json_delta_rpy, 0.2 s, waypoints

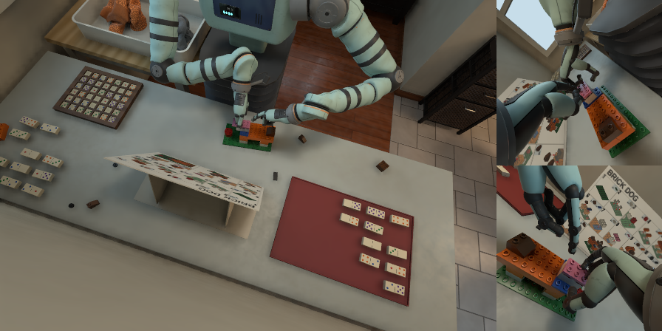R 292 78 836, 0 13 -99, 100 3 0, 24, tips 14 14 91, 13 65 91, 6 36 62. L 302 170 865, 1 -16 -99, -19 97 -16, 0, tips 28 -66 80, 25 -93 102, 5 -34 53. Base. Camera 777 199 1597, -39 -6 -92, -30 95 6

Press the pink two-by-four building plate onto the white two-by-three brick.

{"right": {"position": {"x": 0.0, "y": 0.1, "z": -0.9}, "rotation": {"roll": 0.0, "pitch": 0.1, "yaw": 0.0}, "grip": 0.31, "thumb": {"thumb_x": -0.2, "thumb_y": -0.1, "thumb_z": 0.3}, "index": {"index_x": -0.9, "index_y": 0.7, "index_z": 0.8}, "middle": {"middle_x": 0.0, "middle_y": 0.2, "middle_z": -0.4}}, "left": {"position": {"x": 0.5, "y": -13.4, "z": -10.5}, "rotation": {"roll": -0.4, "pitch": -1.4, "yaw": -1.2}, "thumb": {"thumb_x": -0.4, "thumb_y": -0.4, "thumb_z": 0.6}, "index": {"index_x": 0.0, "index_y": 0.2, "index_z": 0.1}, "middle": {"middle_x": 0.0, "middle_y": 0.0, "middle_z": -0.1}}}
